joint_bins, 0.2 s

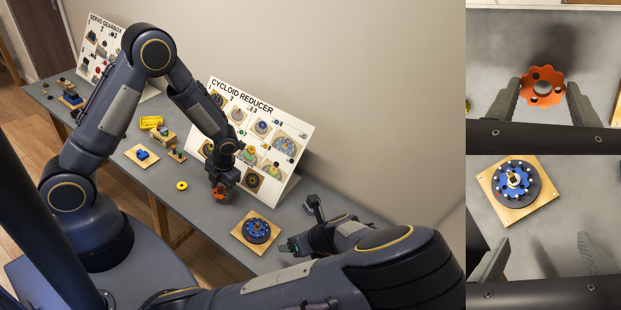R joints 28 29 18 116 1 29 -85, 433 -194 103, 16 45 -88, 94 -35 -1, 79. L joints -22 47 -10 106 -22 34 35, 438 97 45, 0 0 -100, 4 -100 0, 53. Torso joints 531. Base. Camera -13 -326 809, 54 47 -70, 71 -70 8

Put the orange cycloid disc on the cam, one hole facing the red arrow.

128 128 128 128 128 128 128 182 120 123 127 126 134 136 140 101 128 128 128 128
